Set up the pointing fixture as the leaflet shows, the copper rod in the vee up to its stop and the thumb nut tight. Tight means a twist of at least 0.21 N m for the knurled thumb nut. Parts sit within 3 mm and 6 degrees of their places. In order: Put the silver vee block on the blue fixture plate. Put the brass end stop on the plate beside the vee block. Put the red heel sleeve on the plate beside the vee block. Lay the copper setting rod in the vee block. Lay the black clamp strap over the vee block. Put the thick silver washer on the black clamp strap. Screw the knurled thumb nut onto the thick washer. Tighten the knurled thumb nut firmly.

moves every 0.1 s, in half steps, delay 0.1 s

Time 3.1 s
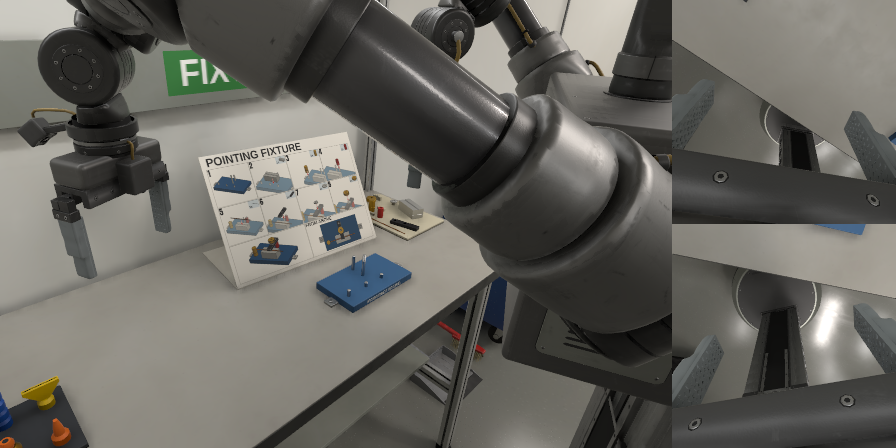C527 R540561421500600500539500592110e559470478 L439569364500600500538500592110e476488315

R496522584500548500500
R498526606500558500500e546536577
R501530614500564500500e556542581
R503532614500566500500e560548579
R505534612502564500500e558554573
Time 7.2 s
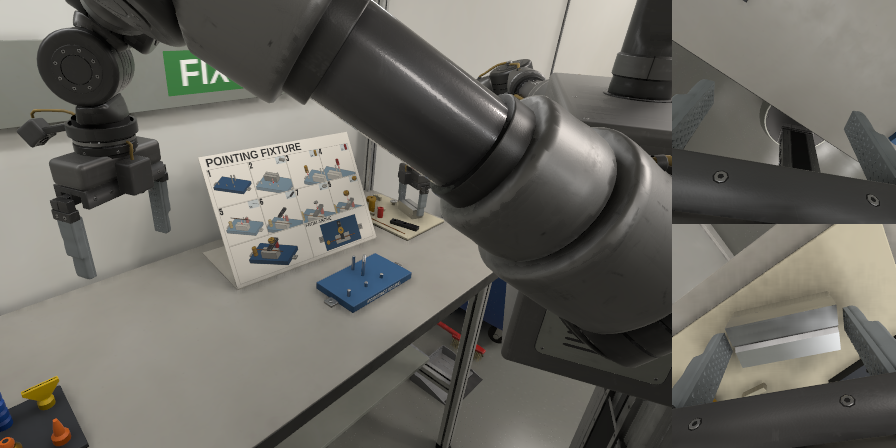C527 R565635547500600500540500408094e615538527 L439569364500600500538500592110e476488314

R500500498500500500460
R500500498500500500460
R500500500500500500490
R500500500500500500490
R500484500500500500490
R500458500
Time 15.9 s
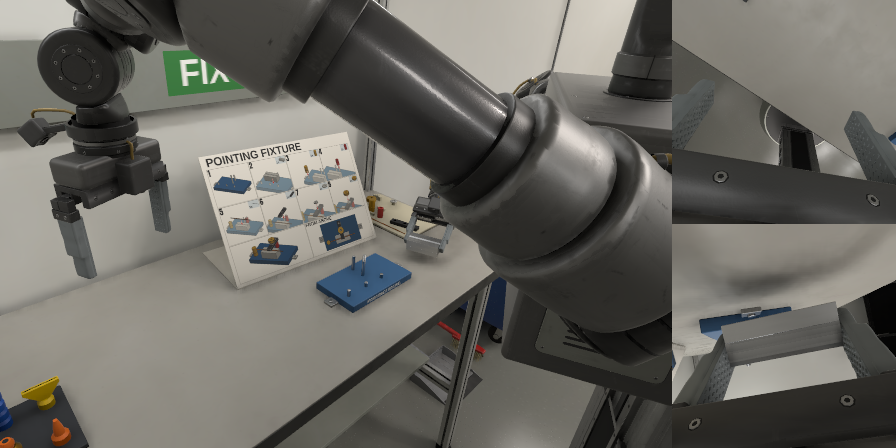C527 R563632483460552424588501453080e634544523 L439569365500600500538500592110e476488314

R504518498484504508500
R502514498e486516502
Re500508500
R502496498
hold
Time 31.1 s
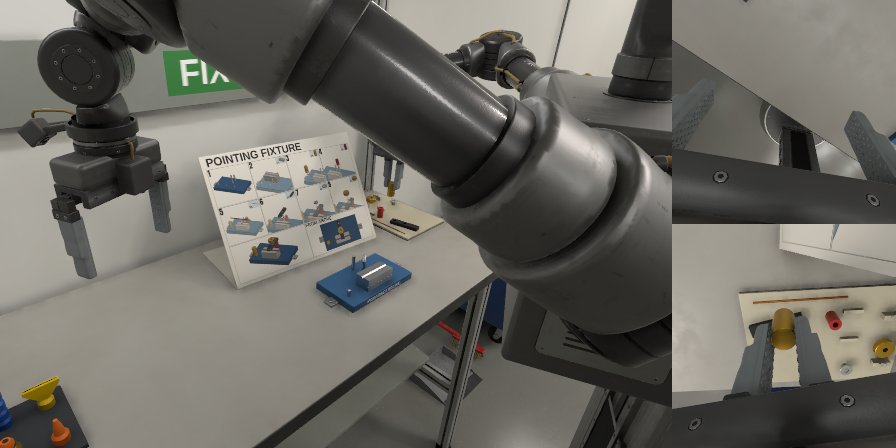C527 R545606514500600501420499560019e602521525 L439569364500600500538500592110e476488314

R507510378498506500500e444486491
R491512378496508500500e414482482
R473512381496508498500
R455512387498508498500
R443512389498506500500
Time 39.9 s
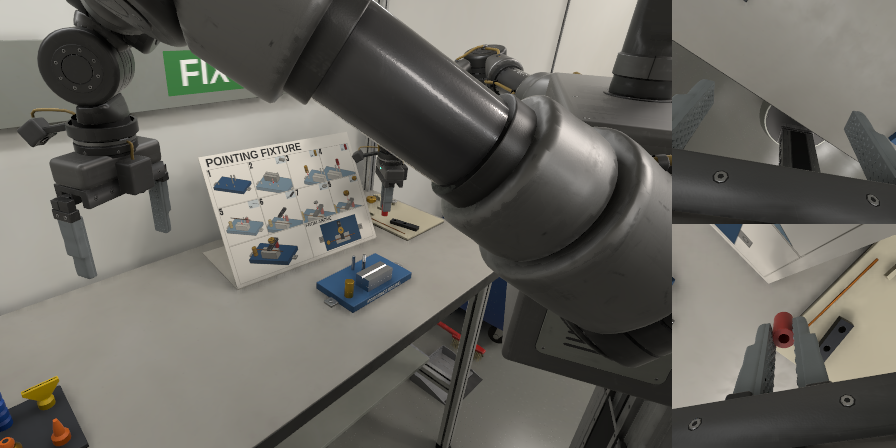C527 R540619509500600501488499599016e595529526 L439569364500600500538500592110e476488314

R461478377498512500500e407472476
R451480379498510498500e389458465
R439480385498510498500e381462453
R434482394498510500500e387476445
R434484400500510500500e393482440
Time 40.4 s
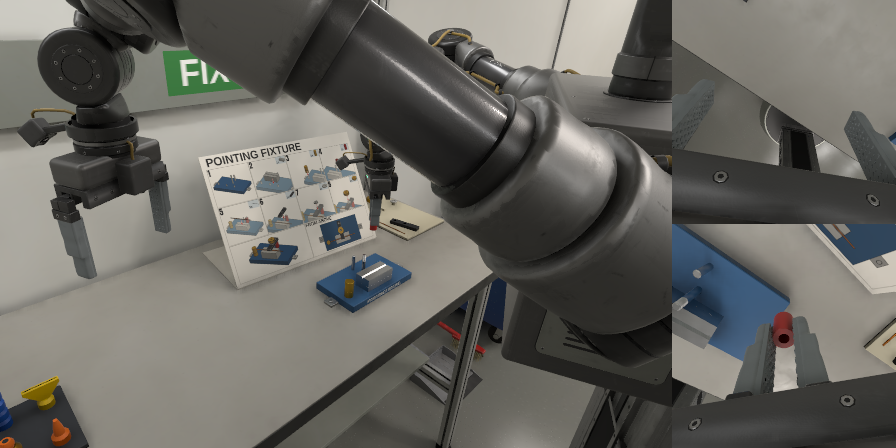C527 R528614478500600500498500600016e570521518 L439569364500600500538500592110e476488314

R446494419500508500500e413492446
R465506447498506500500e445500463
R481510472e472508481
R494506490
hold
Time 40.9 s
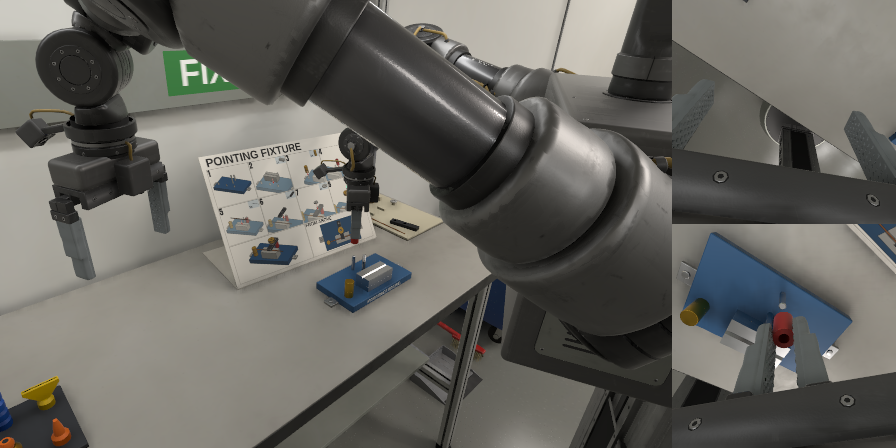C527 R517614462501600500503500600016e550520507 L439569364500600500538500592110e476488314

hold
hold
R502518498
R502536500
R502540500
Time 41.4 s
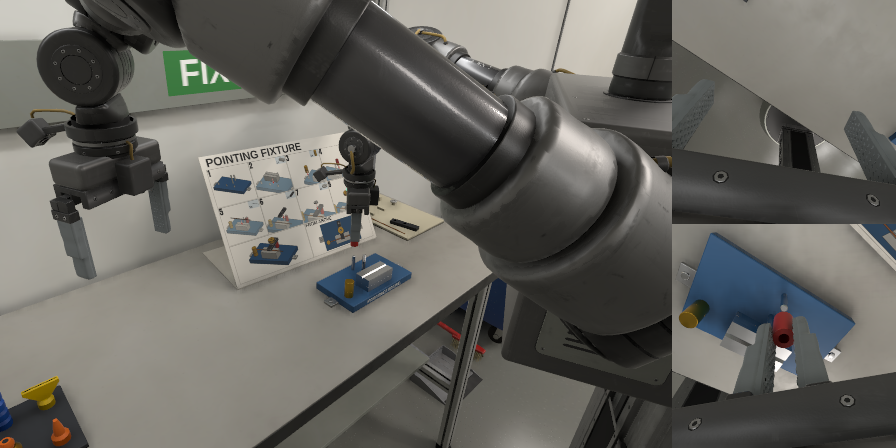C527 R517617462500600500503500600016e550521507 L439569364500600500538500592110e476488314

R500532502
R502522500
R502516498
R500520498
R500526500
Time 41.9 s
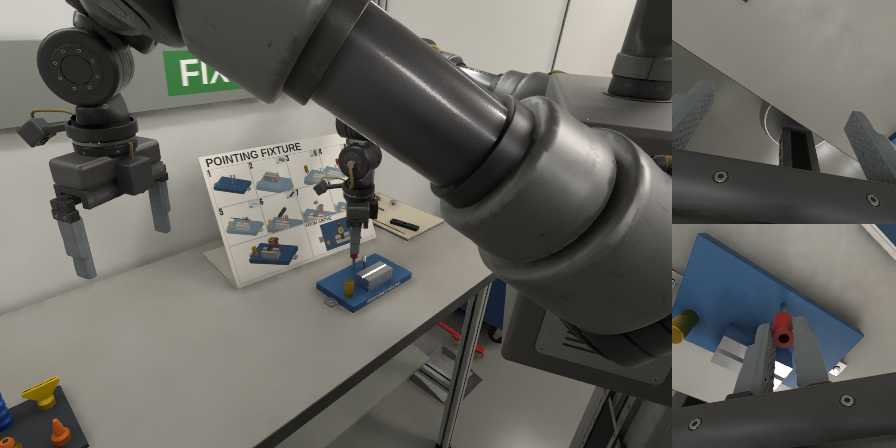C527 R517624462500600500503500600016e548527507 L439569364500600500538500592110e476488314

R500528502
R500526502
R500524500
R500522500
R500514500
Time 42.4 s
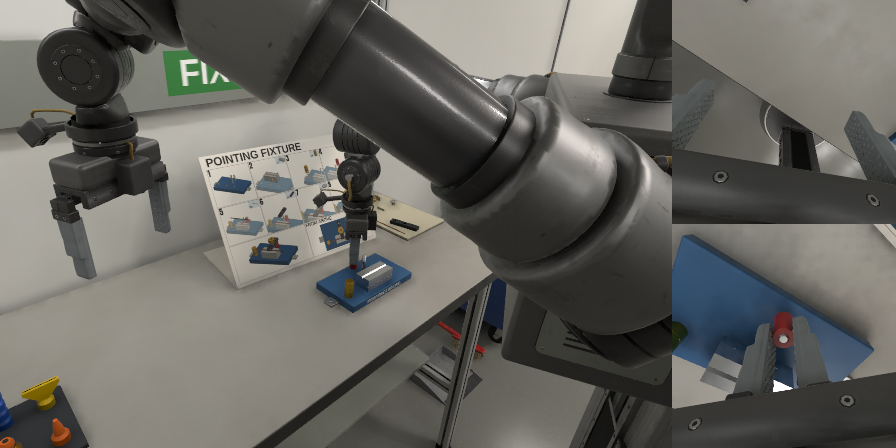C527 R517631462500600500503500600016e547533506 L439569364500600500538500592110e476488314

hold
hold
R500502500500500500511
hold
hold
hold
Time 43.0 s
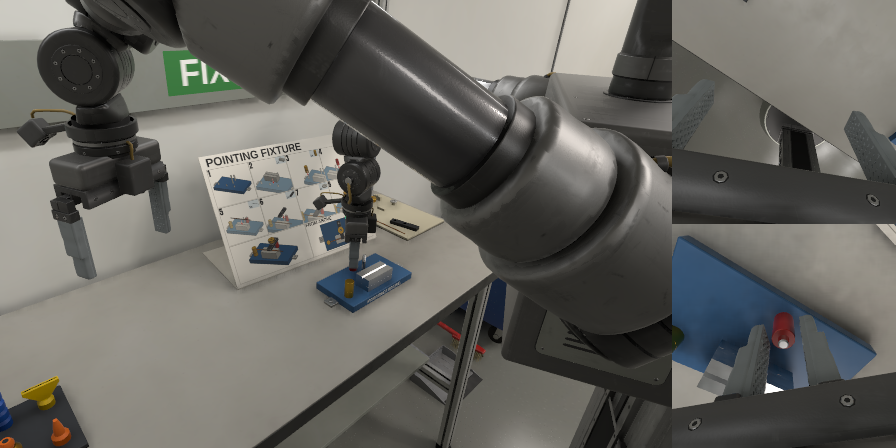C527 R517632462500600500503500600027e547534506 L439569364500600500538500592110e476488314

R502482500e502482500
R502454500e508460504
R507440522500508500500e528452517
R513444562500520500500
R524466595500532500500
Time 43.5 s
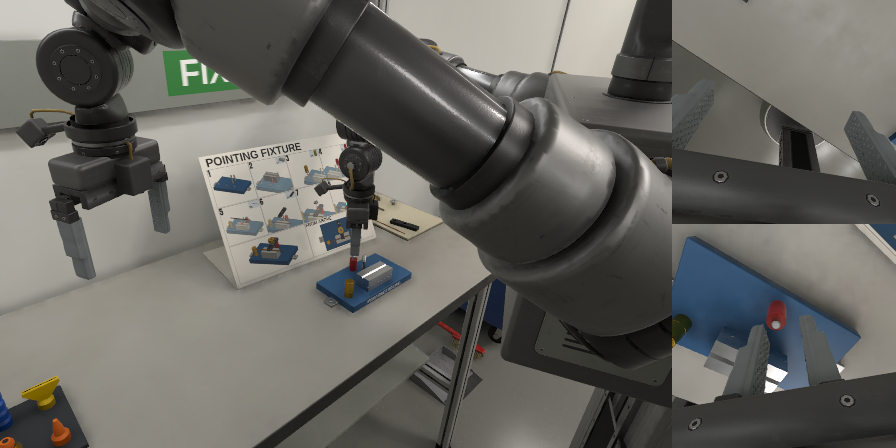C527 R518623465500600500507500600027e550528508 L439569364500600500538500592110e476488315

R533496615500538500500
R543514619500540500500e597510550
R555518615500542500500
R568514602502544500500
R584514590502542500500
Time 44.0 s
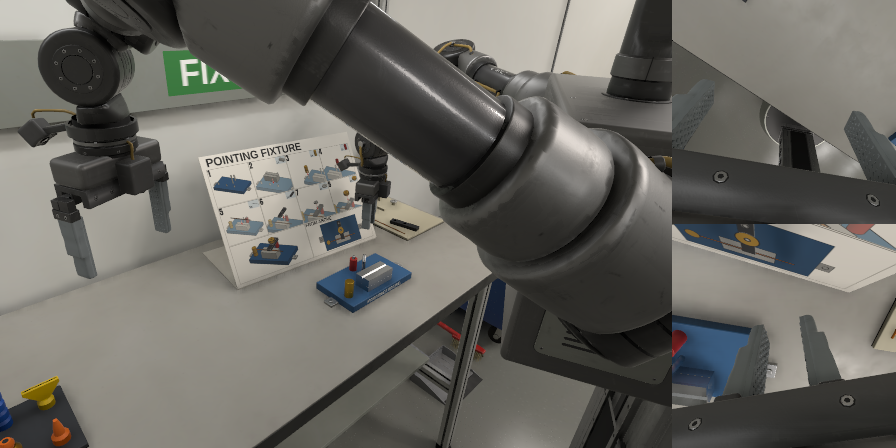C527 R529623495500600499543501590027e575527521 L439569365500600500538500592110e476488314

R592516580502540500500
R594518570500538500500e610518515
R579522554500532500500e590514508
R549522533502520500500
R524518515502510498500
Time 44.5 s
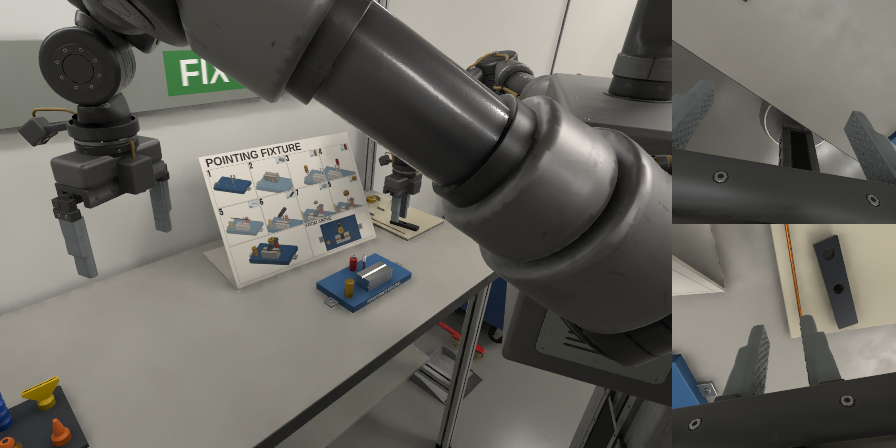C527 R552628514499600500570501571027e604533527 L439568365500600500538500592110e476488314

R508510506
hold
hold
hold
hold
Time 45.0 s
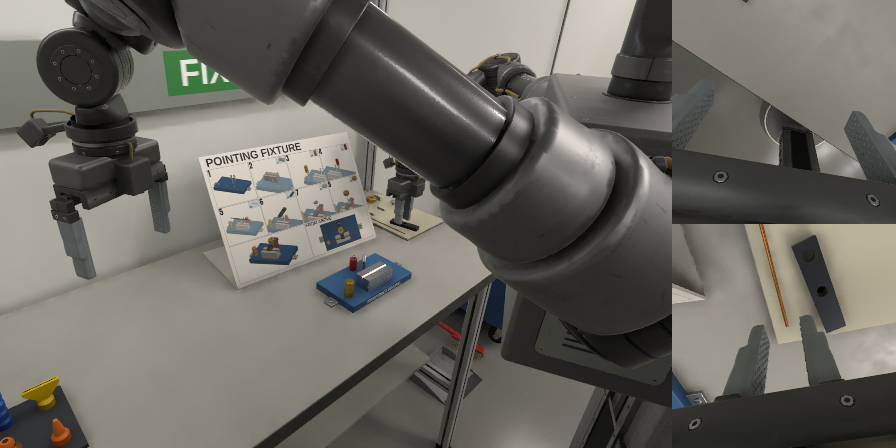C527 R554630515500600500572500569027e607534527 L439569364500600500538500592110e476488314

R500522498500500500490
R500542498
R502544500e494526502
R502532502e498524502
R502518500
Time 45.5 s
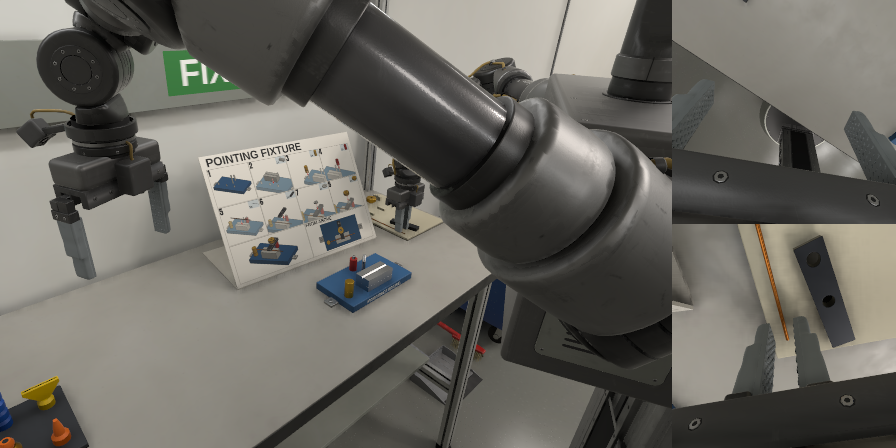C527 R554638515501600500572500569017e605537527 L439569364500600500538500592110e476488314

hold
hold
hold
R500500500500500500483
hold
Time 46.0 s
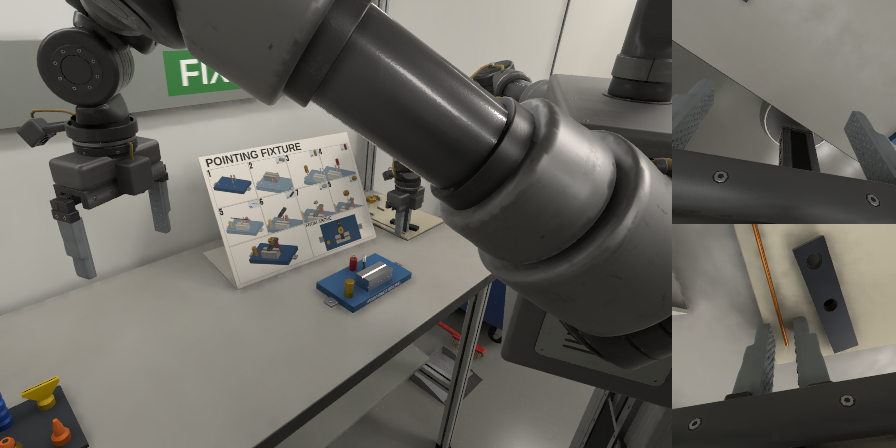C527 R554639515500600500572500569017e605539527 L439569364500600500538500592110e476488315

hold
hold
R500496498
R506478492
R516460480
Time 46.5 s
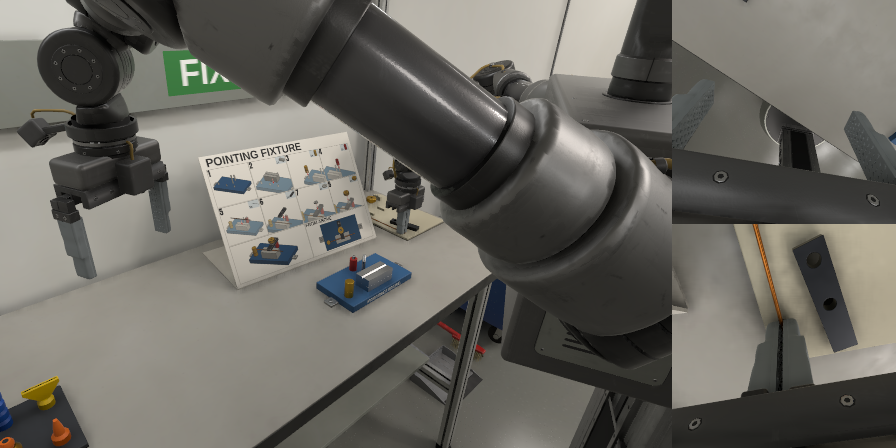C527 R554638515500600500572500569002e605539527 L439569364500600500538500592110e476488314

R539466447500498500500
R556478415500494500500
R548476395500482500500
R520466394498468500500
R474452407498448498500e410468498
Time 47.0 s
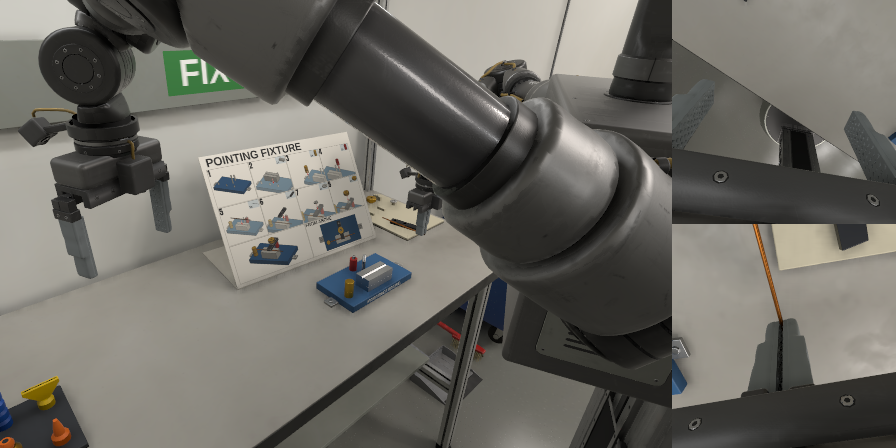C527 R564630496499600501565500576002e611538527 L440568364500600500538500592110e476488315

R436446425500432498500e374450489
R416450432500418498500e361438477
R418462432500408498500e369446469
R434478429500404500500e383468463
R450494429498402500500e395486458
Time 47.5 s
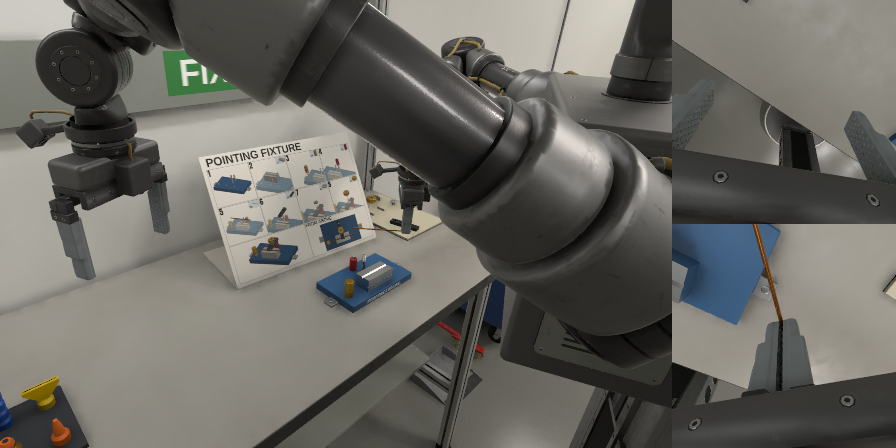C527 R547618476500600501499499600002e581526523 L439569364500600500538500592110e476488314

R464510431498406500500
R471518437498416502500
R481526454500442502500
R489528474500468500500
R496520490500486500500
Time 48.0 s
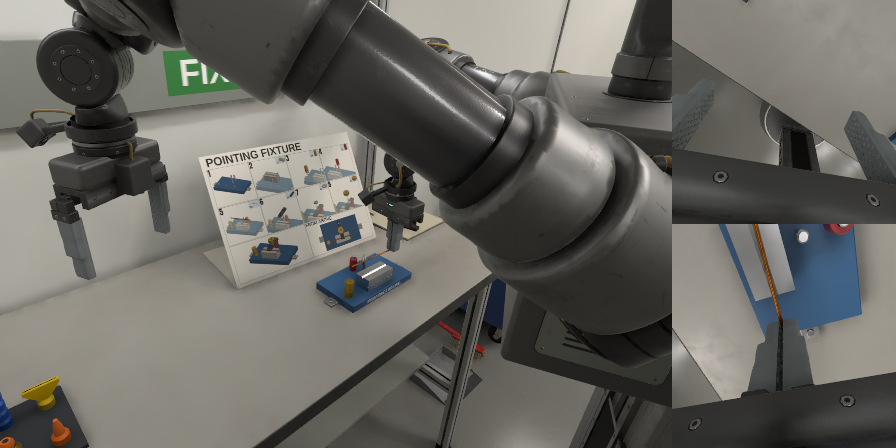C527 R539622460500600500434500575002e557527512 L439569364500600500538500592110e476488314

hold
hold
hold
R502516502
R504530504
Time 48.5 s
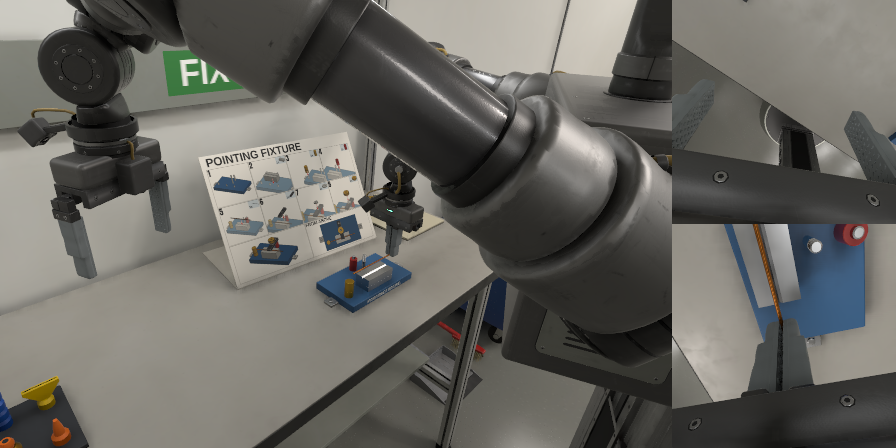C527 R539624459500600500431500573002e555529511 L439569364500600500538500592110e476488314

R504528504
R502520502
R498510498
hold
R496500496
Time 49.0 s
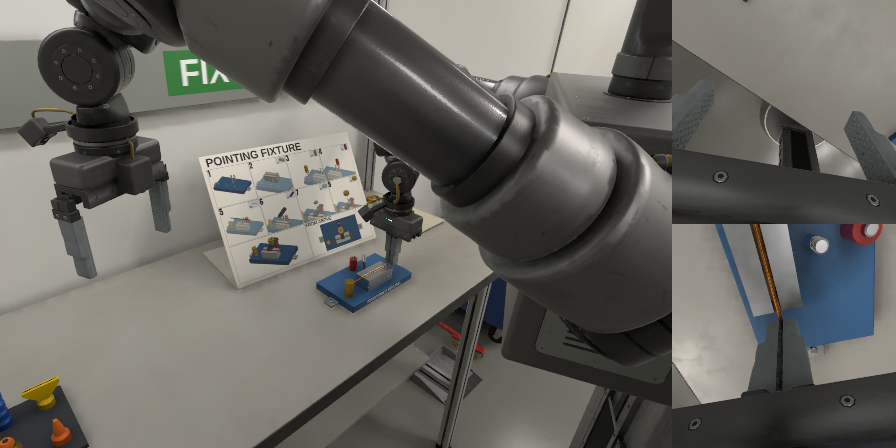C527 R539629460500600500431500573002e555534512 L439569364500600500538500592110e476488314

hold
hold
hold
R500500500500502500532
hold
hold
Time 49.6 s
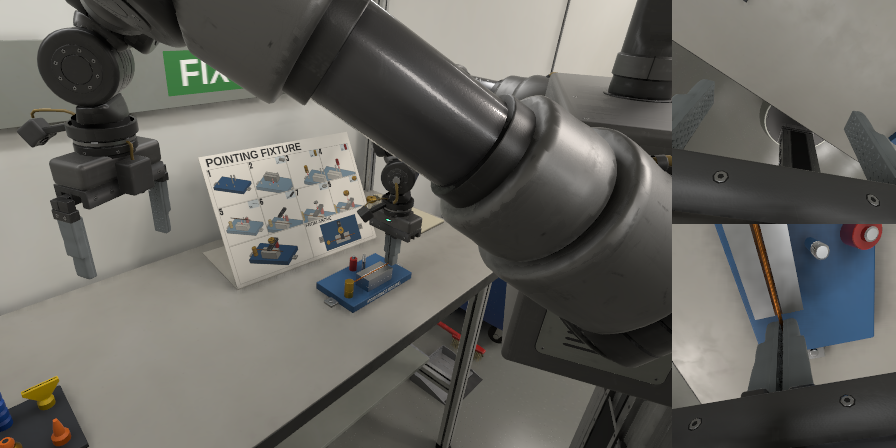C527 R539630459500600500432500573002e554535511 L439569364500600500538500592110e476488314

hold
hold
hold
R502484500
R502456500500498500500
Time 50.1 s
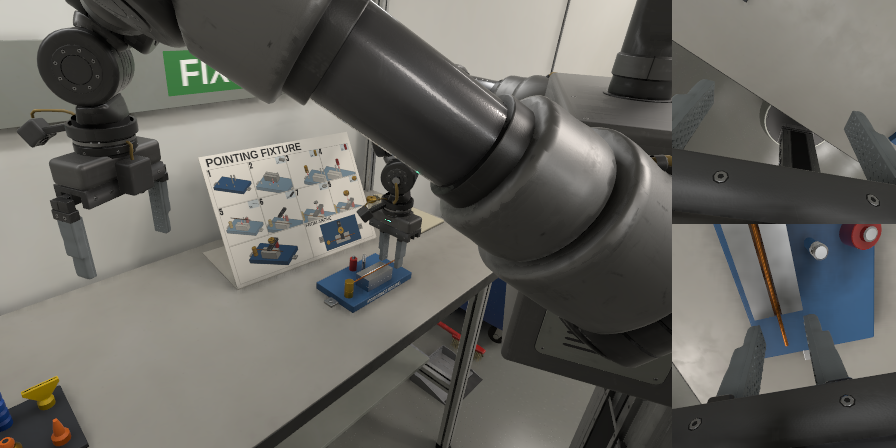C527 R539629460500600500432500573034e554535511 L439569364500600500538500592110e476488314

R509448526500480500500e536454517
R520468570500446500500e587472546
R530490599498422500500e621496557
R535504613500414500500
R533512611500412500500
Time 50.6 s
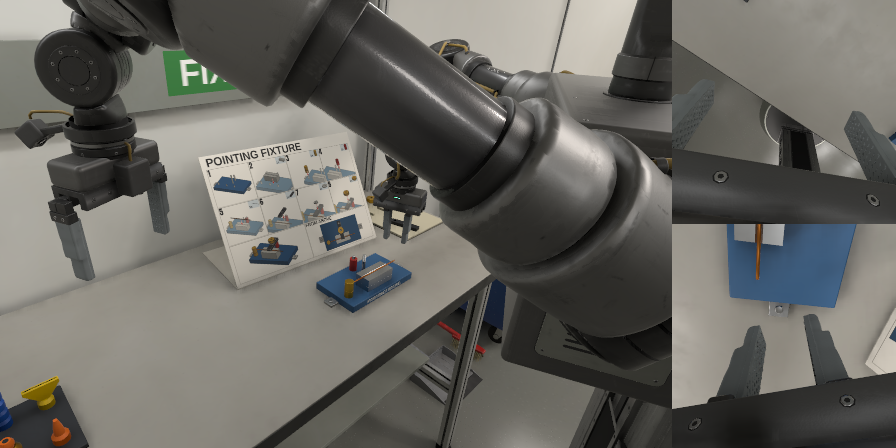C527 R543621475500600500408500539034e571528520 L439569364500600500538500592110e476488314

R530514607500412500500
R530512605502414502500
R531510609502412502500
R533512609502412500500e576510504
R532514607502414500500e562508501
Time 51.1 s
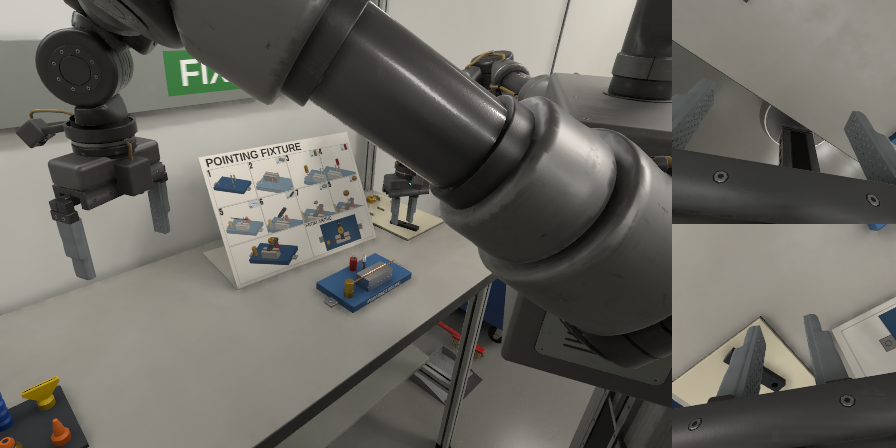C527 R552624504500600499408500460034e601533527 L439569364500600500538500592110e476488314

R528516603502418500500e554508501
R522520576502438500500e530506499
R511522544502464500500
R504514518502482500500
hold
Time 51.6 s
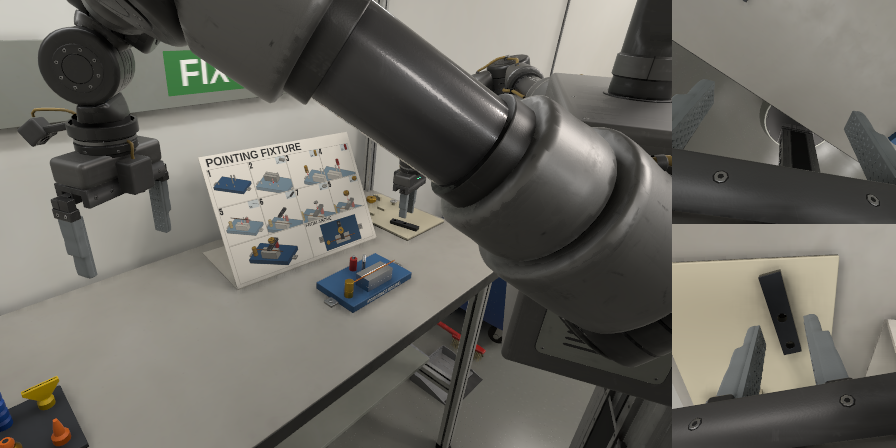C527 R558630524501600500442500418034e612535527 L439569364500600500538500592110e476488314

R498500500
hold
R500502500
R500518500
R500534500
R498538502
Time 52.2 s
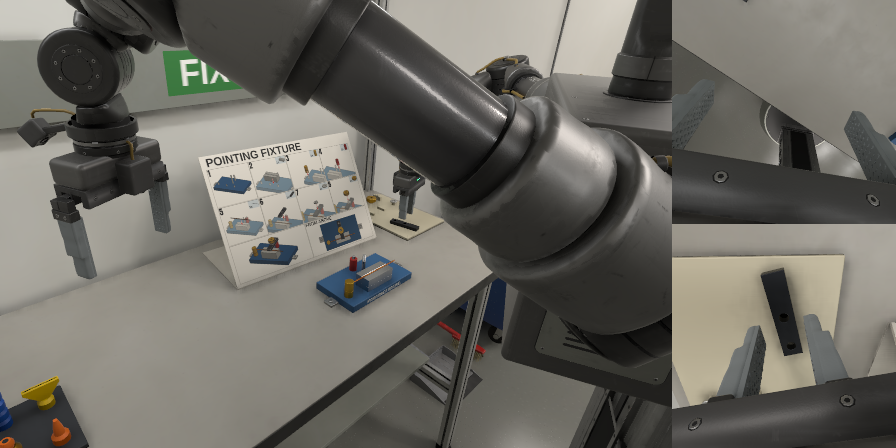C527 R558631525500600500443500418034e612535527 L439569364500600500538500592110e476488314

R500534500e494520502
R500522500e502518500 Le500502500
hold
hold
hold
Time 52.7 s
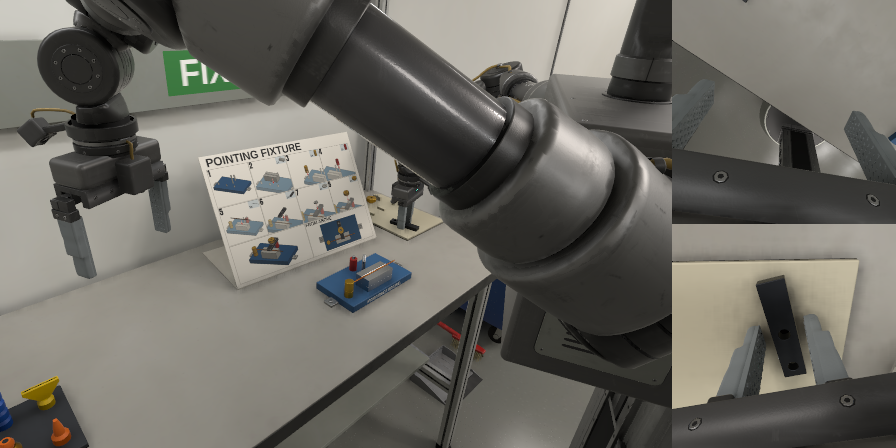C527 R557639525500600500443500418034e610539527 L439568365500600500538500592110e476488314

R500500498500498500466
hold
hold
R500498500
R500496500
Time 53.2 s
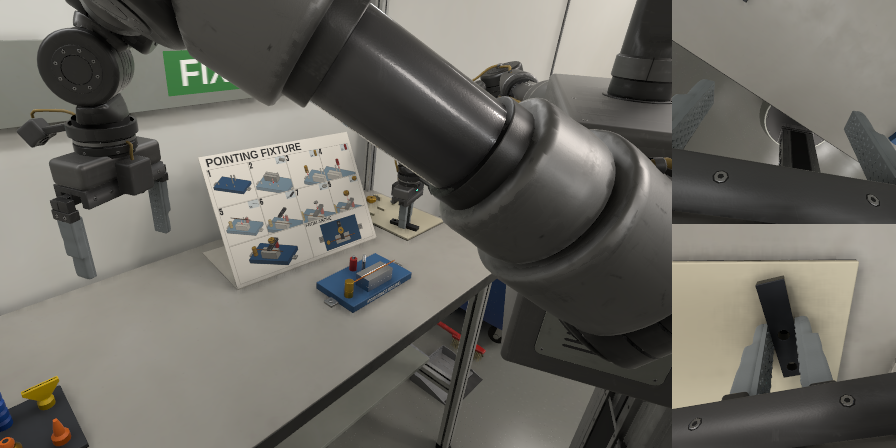C527 R557639525500600500444500417019e610539527 L439569364500600500538500592110e476488314

R500474500
R498450494
R481440464500504500500
R464448429500508500500
R452462405500508500500
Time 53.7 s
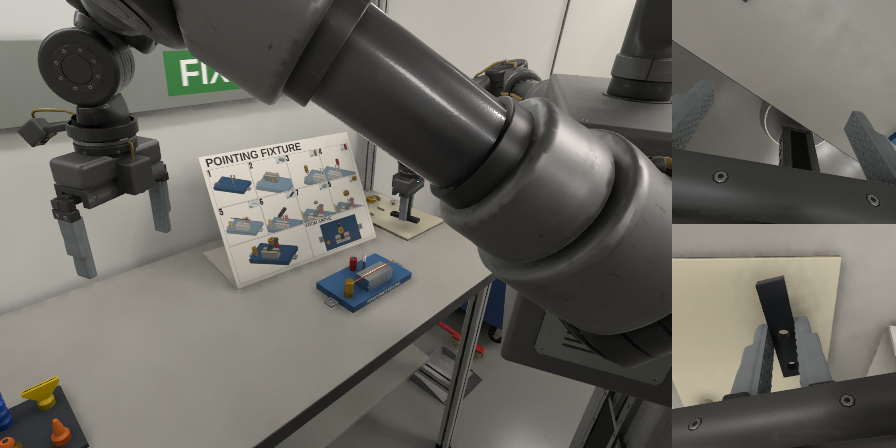C527 R556630522500600500443500418019e611537527 L439569365500600500538500592110e476488314

R446474395498508500500e418476496
R444480393498510498500
R446480393498510500500
R447480391498510500500
R448478393498510500500e385466465
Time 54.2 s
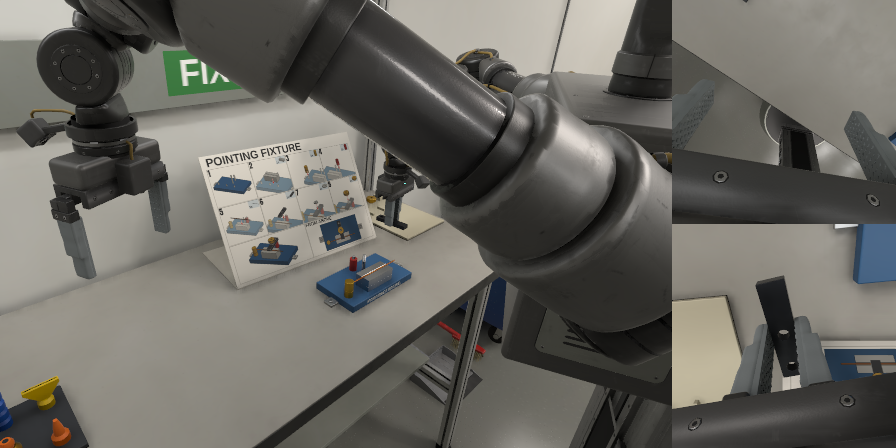C527 R542623495500600500436500423019e589532525 L439569364500600500538500592110e476488314

R446478393500510500500e377458451
R446478393500510500500e383466445
R450482397498510500500e395480440
R454486407498508500500
R468498431500506500500
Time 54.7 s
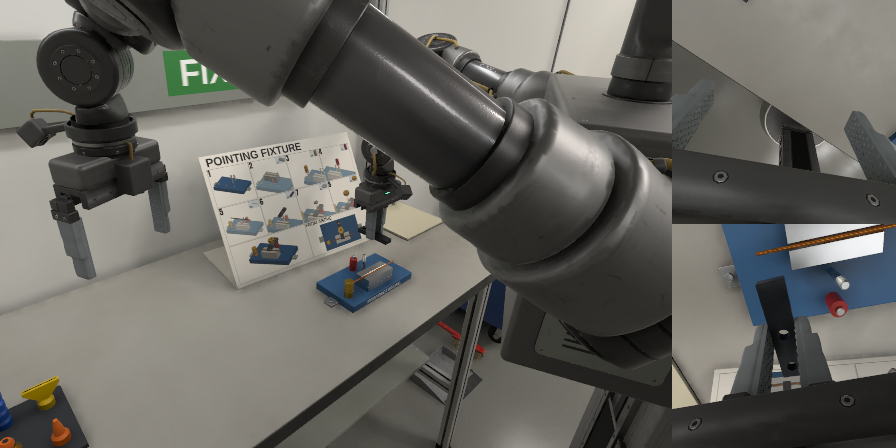C527 R528617467500600500429500429019e558524513 L439569364500600500538500592110e476488314

R479508458500504500500
R492510482
hold
hold
R500498500
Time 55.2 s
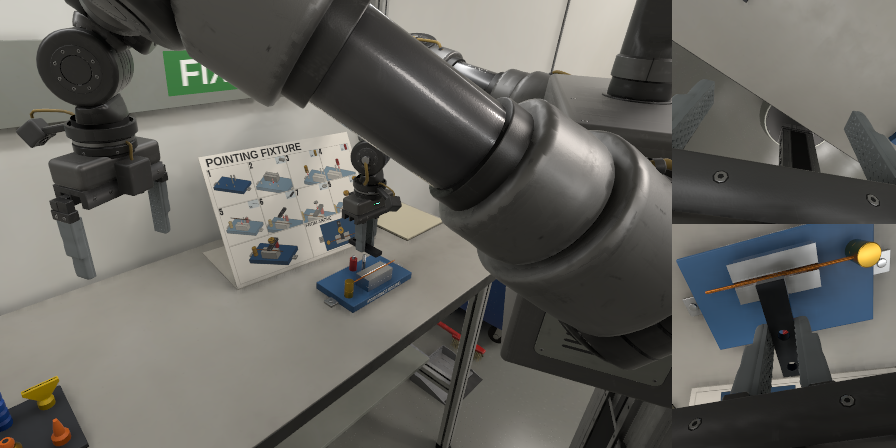C527 R523618456500600500427500432019e547524505 L439569364500600500538500592110e476488314

hold
hold
R500512500
R500522500
R500522500
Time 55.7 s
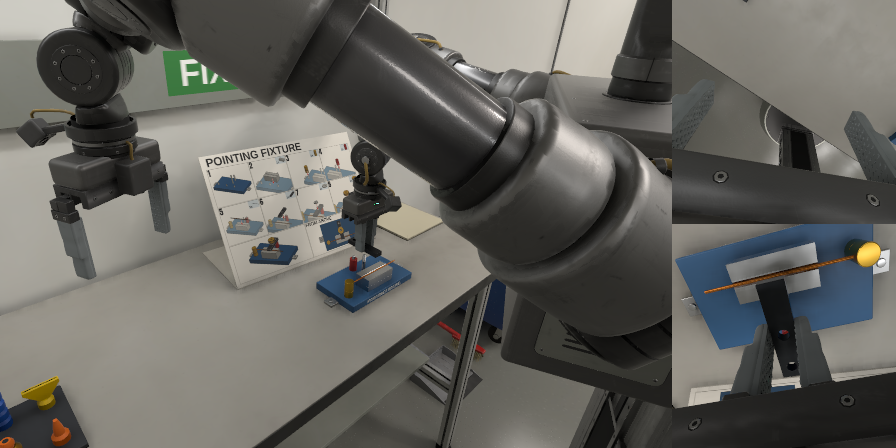C527 R522619456500600500427500432019e547525505 L439569364500600500538500592110e476488314

R500516500
R502516500494498500500
R500518500488498500500
R500518502
R500516502
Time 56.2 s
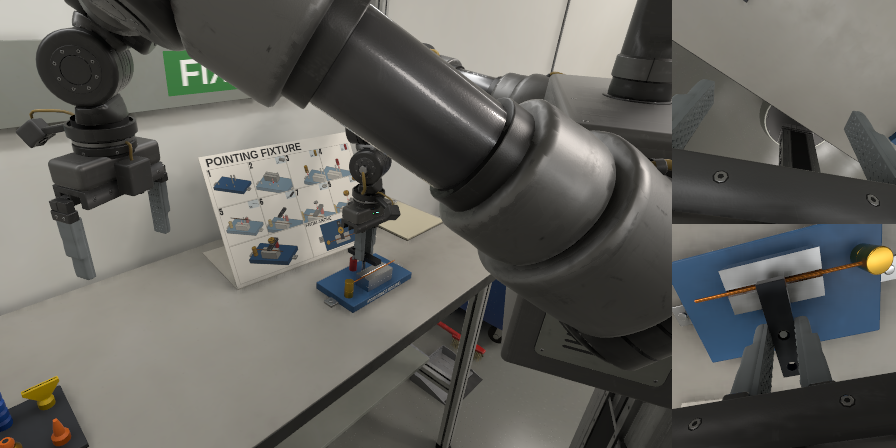C527 R522625456500600496428497431019e549530507 L439569364500600500538500592110e476488314

R500516500506502502500
R500514498512502500500
hold
hold
R500500500
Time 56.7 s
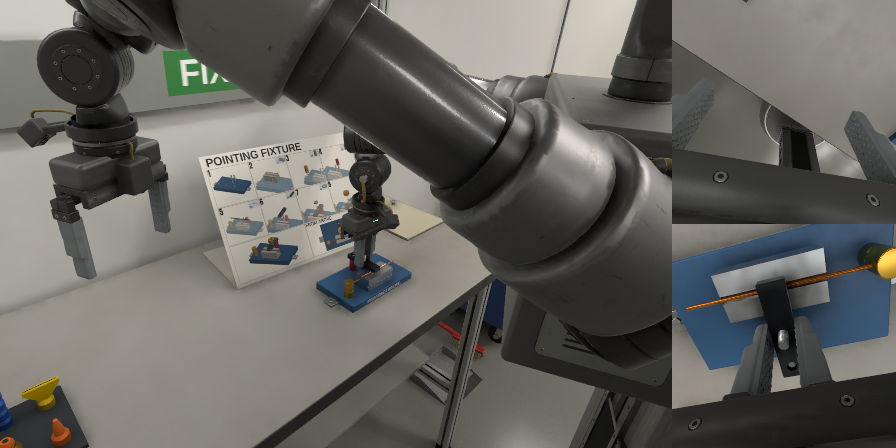C527 R522628456500600500427500432019e546533505 L439569364500600500538500592110e476488314

hold
R500502500500498500517
hold
R500502500500500500500
hold
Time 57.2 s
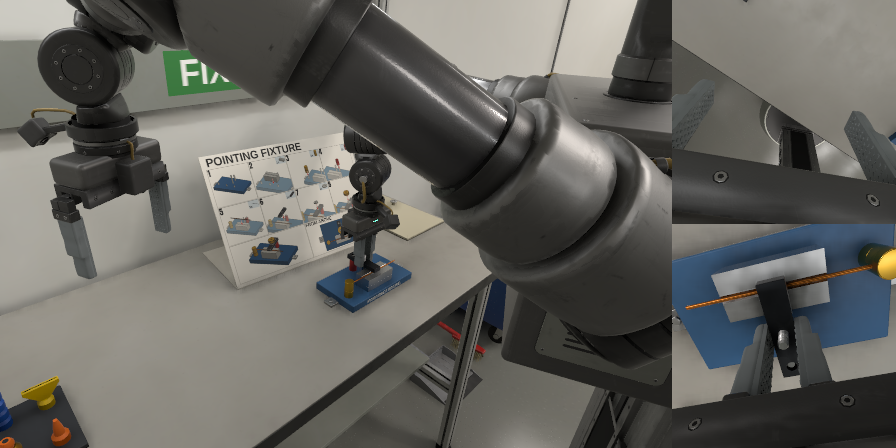C527 R522628456500600500428500431021e546533505 L439569364500600500538500592110e476488314

hold
hold
R502494498
R500472498
R502446504e512452506
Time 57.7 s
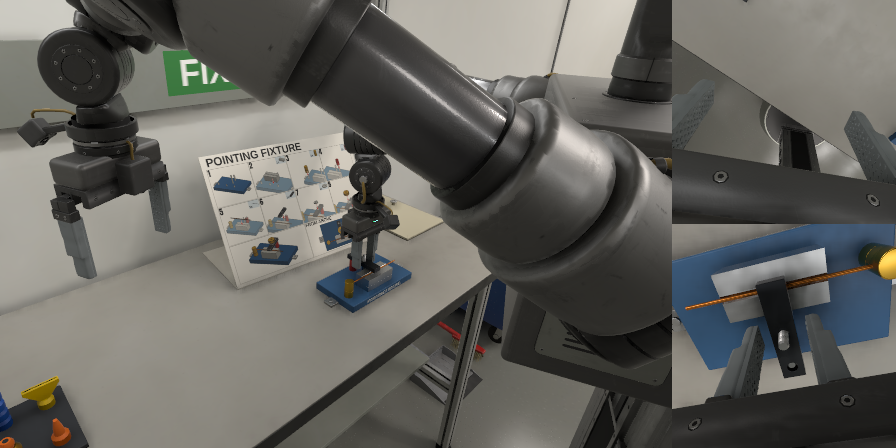C527 R523628456500600500427500431036e546533505 L439569364500600500538500592110e476488314

R511428526
R523426553
R536456581
R544494601
R547514611e607514554
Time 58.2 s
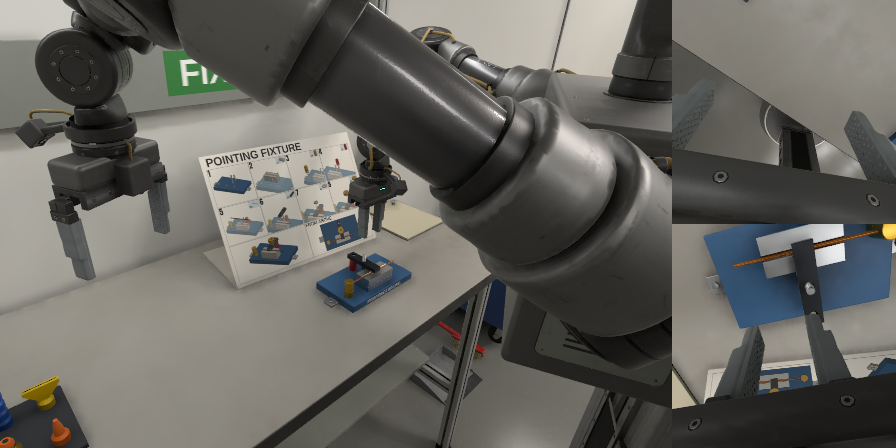C527 R527613466500600500427500431036e559521513 L439569364500600500538500592110e476488314

R547518615500502500500
R547516611
R545514609
R541514611
R537516613e576514512
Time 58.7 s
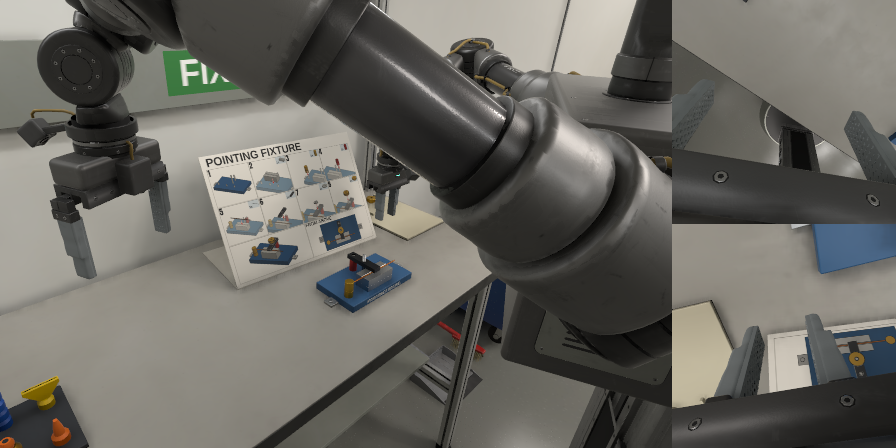C527 R539617496500600499427499432036e588527525 L439569364500600500538500592110e476488314

R533518615502502500500
R529516615
R527516615
R523514618
R521516620
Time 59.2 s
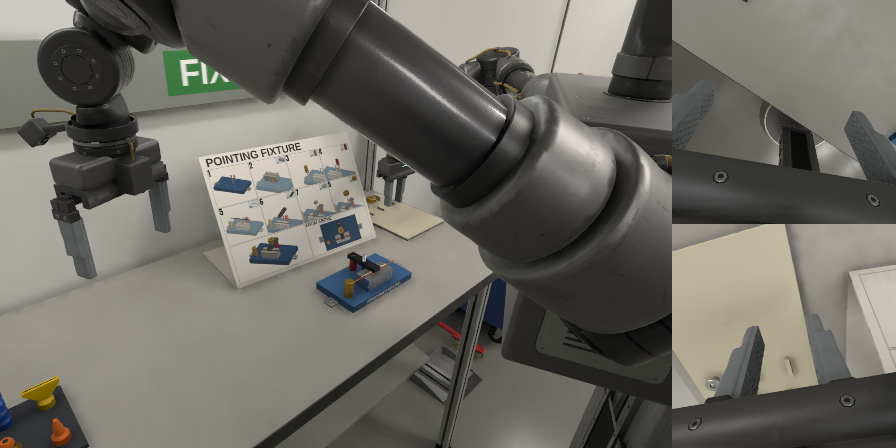C527 R548621527500600499426499432036e605531527 L439569364500600500538500592110e476488314

R519516618e490502500
R517516610e472498499
R514516600e466506499
R510520568e470516499
R503522540e478518501
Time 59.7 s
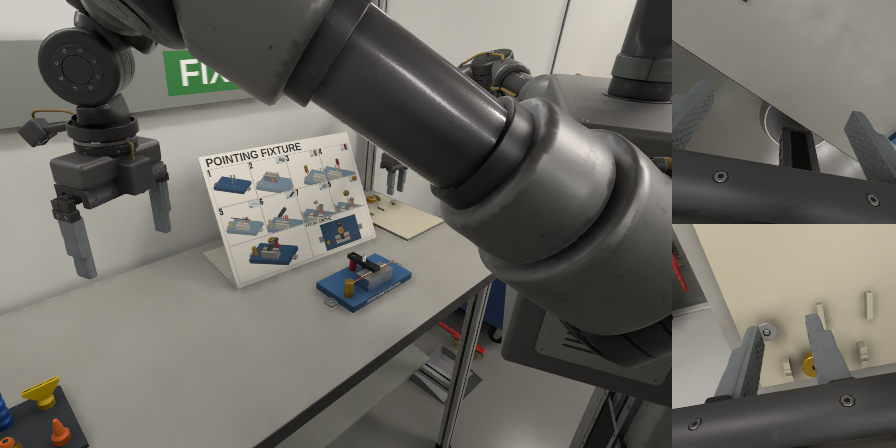C527 R554626557500600499426499433036e601533527 L439569364500600500538500592110e476488314

R498514518e490514502
R498504504502502500500
hold
hold
hold
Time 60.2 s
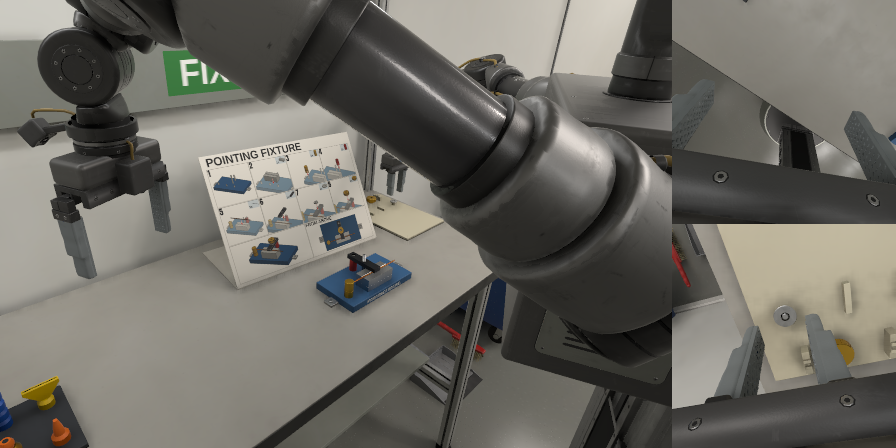C527 R555629562500600500426500433036e598536527 L439569364500600500538500592110e476488314

hold
R500518500
R500534498
R500536498
R498528498
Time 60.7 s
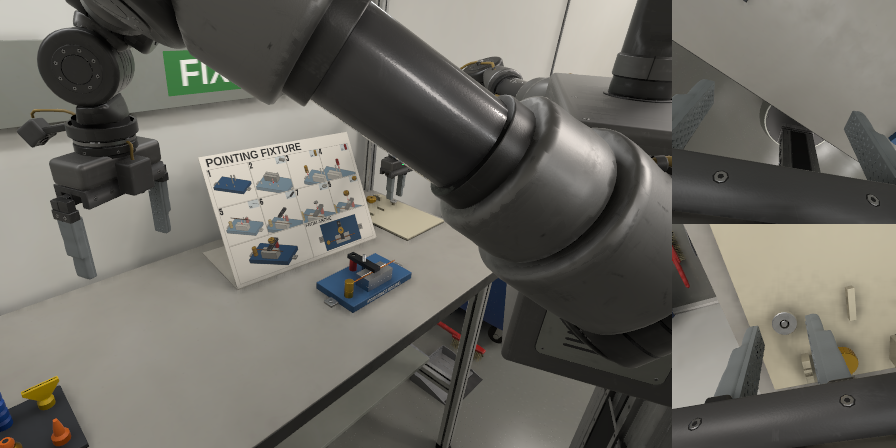C527 R554633562500600500426500433036e598537527 L439569364500600500538500592110e476488314

R500516500
hold
hold
hold
hold
hold
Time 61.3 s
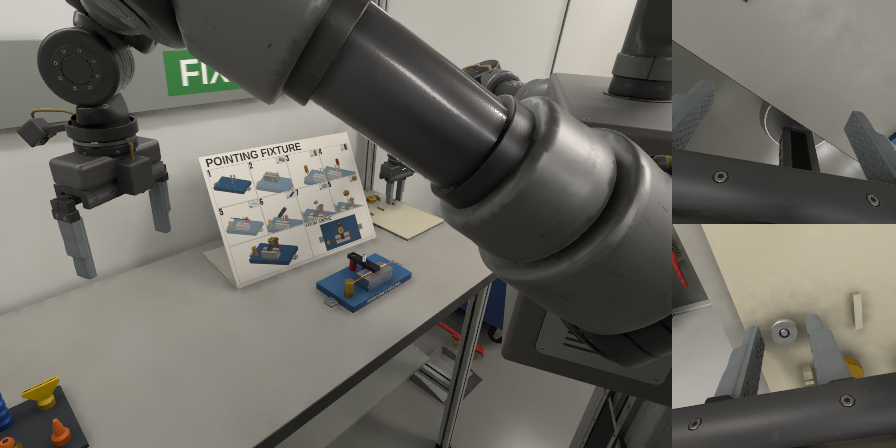C527 R554636562500600500426500433036e597539526 L439569364500600500538500592110e476488314

R500500498500500500464
hold
R500498500
hold
hold
hold
